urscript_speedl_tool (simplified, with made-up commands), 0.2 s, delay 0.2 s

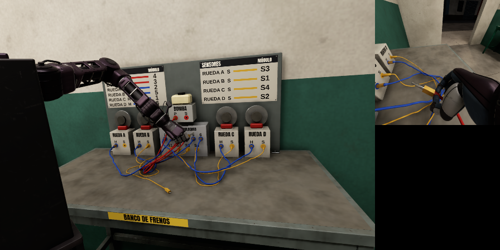R -31 268 875, 34 81 48, 64 17 -75, 0, tips 14 29 91, 16 46 92, 5 38 53, -8 36 47, -18 35 43. Base. Camera 423, -2 22 97, 100 7 0

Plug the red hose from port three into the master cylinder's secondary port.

speedl(in_tool([0.044, -0.058, -0.001, 0.25, -0.08, -0.37]), a=5)
rq_move(255)
set_thumb([0.000, 0.000, 0.000])
set_index([0.000, 0.000, 0.000])
set_middle([0.000, 0.000, 0.000])
set_ring([0.000, 0.000, 0.000])
set_little([0.000, 0.000, 0.000])
set_base([0.000, 0.000, 0.00])
